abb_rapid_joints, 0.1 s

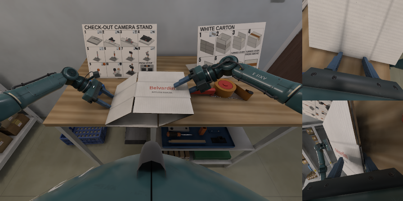R joints 66 45 -74 78 -55 63 -164, 530 -131 958, 0 81 -59, -2 -59 -81, 56. L joints 62 44 -75 65 116 -68 -84, 541 216 866, 0 -65 -76, -100 1 -1, 60. Torso joints 425. Base. Head 0 48. Camera 108 0 1351, 67 0 -74, 0 -100 0
T_ROB_R: MoveAbsJ [66.0,45.1,-73.7,77.6,-54.6,62.8,-163.8], vmax, fine, tool0;
T_ROB_R: g_MoveTo 56.4;
T_ROB_L: MoveAbsJ [62.2,44.2,-75.1,64.7,116.0,-67.6,-84.4], vmax, fine, tool0;
T_ROB_L: g_MoveTo 59.8;
Set_torso [425.1];
Set_base [0.0,0.0,0.0];
Set_head [0.1,48.0];

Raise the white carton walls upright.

T_ROB_R: MoveAbsJ [66.2,44.0,-73.9,78.2,-55.4,61.7,-162.3], vmax, fine, tool0;
T_ROB_R: g_MoveTo 56.3;
T_ROB_L: MoveAbsJ [62.1,44.2,-75.2,64.8,115.8,-67.3,-84.4], vmax, fine, tool0;
T_ROB_L: g_MoveTo 59.9;
